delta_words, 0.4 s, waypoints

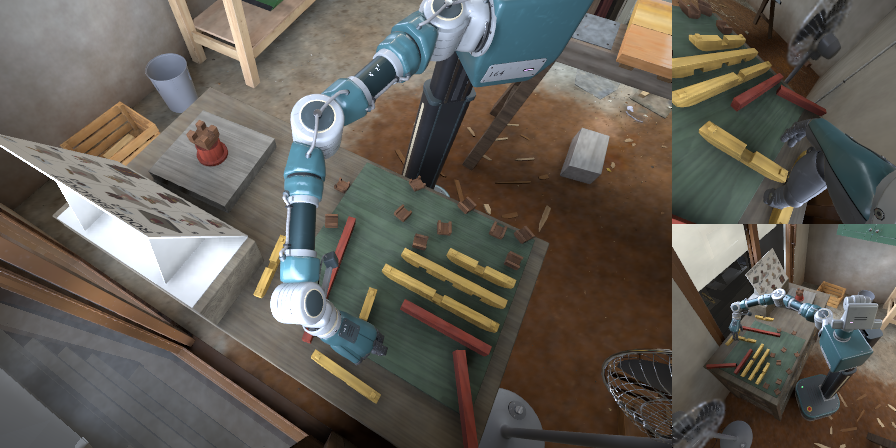R 38 788 143, 0 100 0, 93 0 -36, 74, tips 15 2 125, 24 91 125, 6 91 125, -10 40 66, -21 39 60. Base. Camera 1707, 0 88 47, 100 0 0

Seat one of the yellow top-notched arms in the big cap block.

R left 2 down 39 near 4 tipaway 0 close 28t500514500i500484500m500484500r500500500l500500500 B500500500
